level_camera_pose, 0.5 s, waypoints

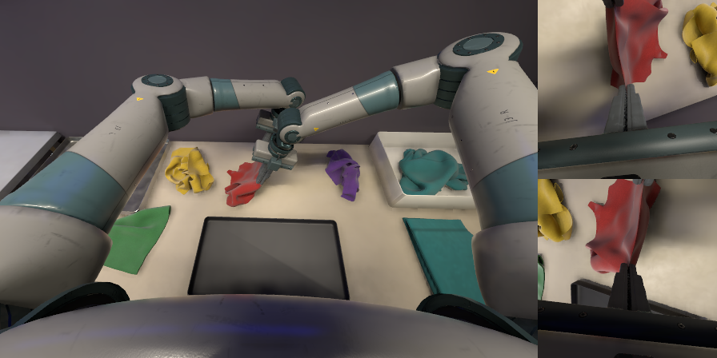R -31 570 387, -34 94 1, 94 34 -3, 2. L -24 568 525, -34 94 0, -94 -34 3, 2. Base. Camera 676, 0 83 56, 100 0 0
R492643347466594501594534497002 L494642381466594500406466503002 B500500500

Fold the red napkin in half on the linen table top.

R508657346454589501589546497000 L509656381454589501411454503000
